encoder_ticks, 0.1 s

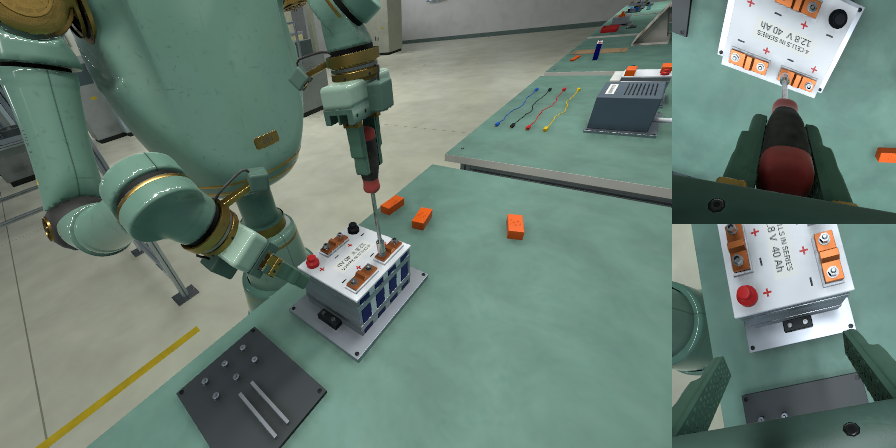R joints 5 19 -8 113 96 -127 -20, 346 -170 200, 1 50 -86, 100 -1 0, 94. L joints 101 10 -114 99 -110 78 73, 404 4 312, 8 -1 -100, -13 99 -2, 29. Torso joints 526. Base. Camera 680 -335 504, -61 55 -57, 73 66 -15
2103,2261,1959,3335,3135,600,1825,94,3198,2160,754,3172,793,2939,2877,29,526,0,0,2048

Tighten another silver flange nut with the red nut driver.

2103,2261,1958,3335,3135,599,1826,94,3175,2172,781,3178,755,2974,3183,20,526,0,0,2048
